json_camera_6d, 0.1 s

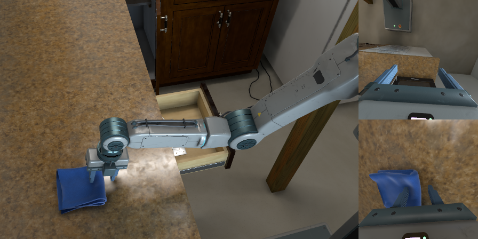R -229 171 1057, -30 64 71, 92 -1 40, 51. L 264 453 453, -6 62 78, 27 76 -59, 110. Camera 1143, 6 -62 -78
{"right": {"position": [-0.229, 0.171, 1.057], "rotation": [-0.258, -0.768, 0.586, 0.918, -0.007, 0.395], "gripper": 0.051}, "left": {"position": [0.264, 0.453, 0.453], "rotation": [0.961, -0.176, 0.212, 0.269, 0.764, -0.586], "gripper": 0.110}}

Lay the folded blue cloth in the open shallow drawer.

{"right": {"position": [-0.240, 0.175, 1.056], "rotation": [-0.259, -0.768, 0.586, 0.919, -0.009, 0.394], "gripper": 0.024}, "left": {"position": [0.264, 0.453, 0.453], "rotation": [0.961, -0.175, 0.212, 0.269, 0.764, -0.587], "gripper": 0.110}}
